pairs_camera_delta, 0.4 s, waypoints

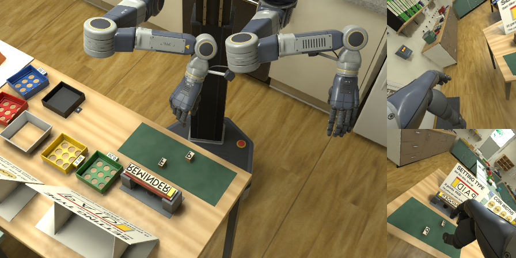R -16 -34 1499, -1 59 81, -54 68 -50, 24, tips 15 20 124, 15 74 125, 7 44 74, -10 40 66, -22 40 59. L 403 -37 1405, -1 59 81, 13 -80 58, 96, tips 15 12 123, 21 -106 124, 4 -106 125, -13 -107 122, -28 -104 102. Base. Camera 1408, 1 -59 -81

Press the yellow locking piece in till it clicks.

done
